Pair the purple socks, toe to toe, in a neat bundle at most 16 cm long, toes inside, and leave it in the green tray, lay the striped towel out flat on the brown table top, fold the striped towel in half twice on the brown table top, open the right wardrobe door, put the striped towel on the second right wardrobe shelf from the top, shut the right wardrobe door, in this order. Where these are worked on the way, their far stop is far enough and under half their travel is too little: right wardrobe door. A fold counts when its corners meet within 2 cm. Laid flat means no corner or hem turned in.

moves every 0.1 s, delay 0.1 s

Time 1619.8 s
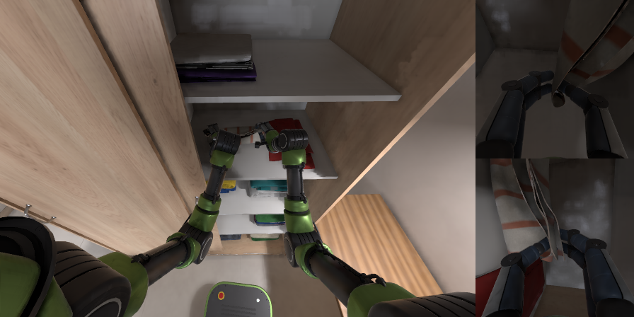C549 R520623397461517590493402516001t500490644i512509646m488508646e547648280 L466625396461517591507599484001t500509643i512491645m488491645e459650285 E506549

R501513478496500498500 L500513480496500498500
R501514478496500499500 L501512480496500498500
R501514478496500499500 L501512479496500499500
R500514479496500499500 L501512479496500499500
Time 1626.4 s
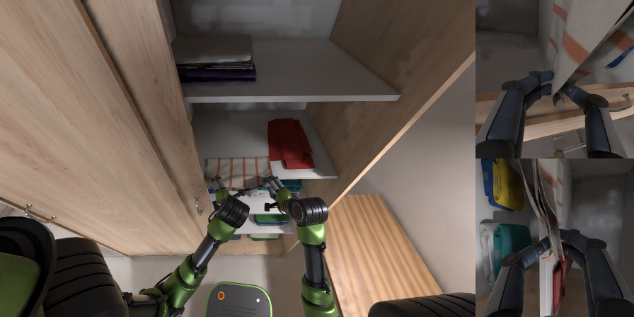C549 R526649343462527588489404524001t500490644i512509646m488508646e552660224 L472649343462527588511596476001t500509643i512491645m488491645e440661245 E506549

R499510498498500499500 L500510498
R499508499 L500508499
R500505499 L500505499499500499500
hold
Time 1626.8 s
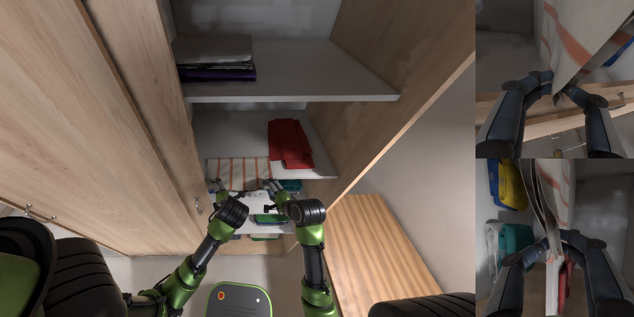C549 R526652343462529588489404526001t500490644i512509646m488508646e552660223 L473652343462529588511596474001t500509643i512491645m488491645e440661244 E506549

R500501498
hold
hold
hold
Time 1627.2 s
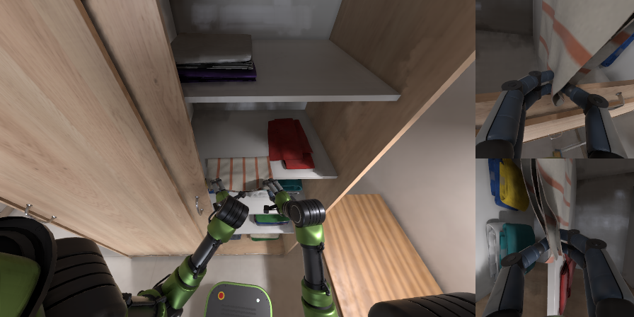C549 R526653343462529588488404527001t500490644i512509646m488508646e552660222 L473653343462529588512596473001t500509643i512491645m488491645e440661244 E506549

hold
R500499501
R500500503 L499498501
R499500505 L499498503
R499500505 L499498504
R498500506 L500499504
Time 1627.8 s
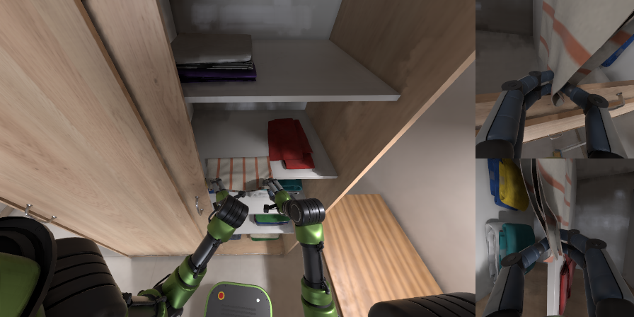C549 R526653344462529588488404527001t500490644i512509646m488508646e552660224 L472653344462529588512596473001t500509643i512491645m488491645e440661244 E506549

R499500505 L500499504
R499500505 L499499504
R499500505 L498499504
R499500506 L498499503
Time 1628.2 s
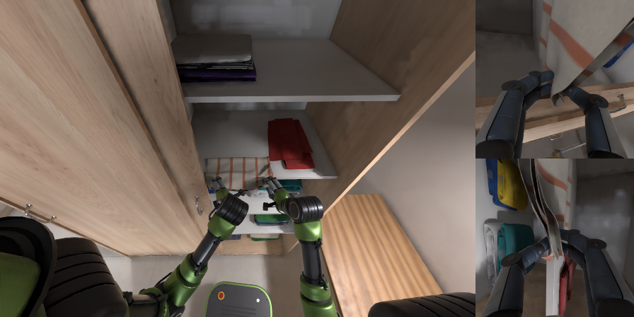C549 R526653346462529588488404527001t500490644i512509646m488508646e552660225 L472653345462530588512596473001t500509643i512491645m488491645e441661245 E506549

R499499507 L499499503
R499499507 L500499504
R499499507 L500499504
R500500499 L500500499
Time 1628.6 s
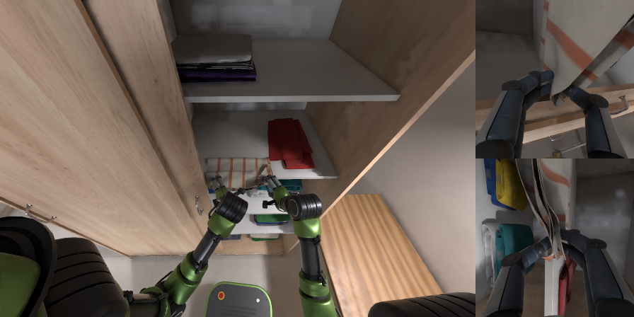C549 R526653348462529588488404527001t500490643i512509646m488508645e552661228 L472652347462529588512596473001t500509643i512491645m488491645e441661246 E506549

R500500498 L500500498
hold
hold
hold
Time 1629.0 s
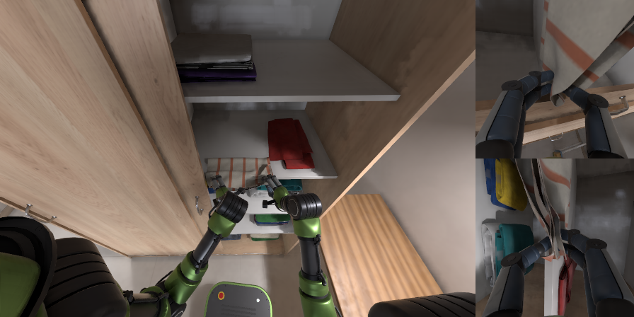C549 R526653348462529588488404527001t500490643i512509646m488509646e552661228 L472652347462529588512596473001t500509643i512491645m488491645e441661246 E506549

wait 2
R500499497 L499500497
R500499494 L499500495
R500499490 L499501492
R499498488 L500501491
